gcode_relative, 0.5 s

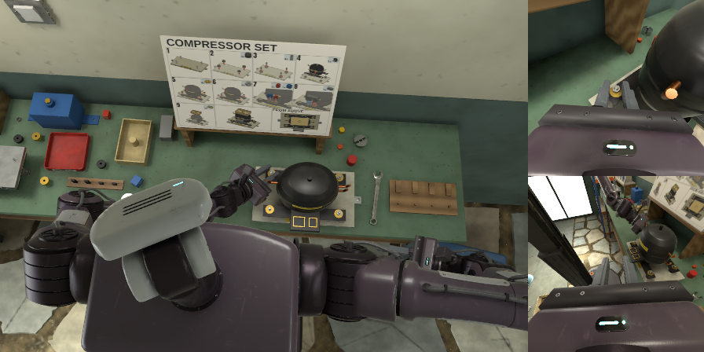R 175 -368 250, 19 90 -40, 98 -21 0, 24. L 436 -101 59, 62 -58 -53, -68 -73 0, 21. Base. Camera -10 -103 1339, 32 2 -95, 5 -100 0

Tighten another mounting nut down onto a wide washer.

T2 G91 G1 X-0.5 Y0.2 Z-0.5 A0.1 B0.1 C-0.2 S0.0
